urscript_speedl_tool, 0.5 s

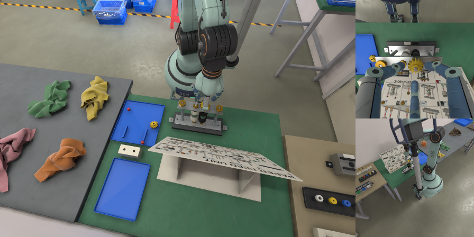R 92 520 358, 0 100 0, 76 0 -65, 48, tips 0 -32 147, 28 16 146, -28 16 146. Base. Camera 1484, -2 88 48, 100 3 0

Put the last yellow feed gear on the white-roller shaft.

speedl(in_tool([-0.113, -0.119, -0.038, 0.00, 0.01, -0.25]), a=5)
rq_move(168)
set_thumb([0.000, 0.000, 0.000])
set_index([0.000, 0.000, 0.000])
set_middle([0.000, 0.000, 0.000])
set_base([0.000, 0.000, 0.000])
